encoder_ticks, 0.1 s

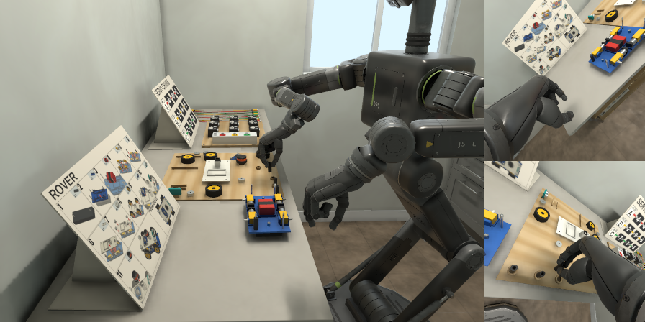R joints 71 34 -88 125 37 -107 111, 398 -115 82, 0 0 -100, 90 -43 0, 3, tips 15 37 124, 24 55 126, 6 56 125, -10 41 57, -22 41 52. L joints 116 85 -120 111 90 -47 0, 427 381 152, 0 0 -100, -91 42 0, 15, tips 15 -26 124, 16 -68 125, 6 -44 74, -10 -40 66, -21 -39 60. Torso joints 337. Base. Camera 721 980 551, -19 -91 -38, -98 20 0
2860,2430,1045,3470,2470,831,3306,3,15,37,124,24,55,126,6,56,125,-10,41,57,-22,41,52,3367,3018,680,3310,3072,1508,2050,15,15,-26,124,16,-68,125,6,-44,74,-10,-40,66,-21,-39,60,337,0,0,2048

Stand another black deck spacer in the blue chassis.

2954,2320,1027,3353,2555,849,3310,0,16,47,121,23,50,124,6,52,124,-10,42,57,-21,41,51,3366,3019,679,3310,3072,1509,2050,14,15,-26,124,15,-67,125,6,-43,73,-10,-40,66,-21,-40,59,337,0,0,2048
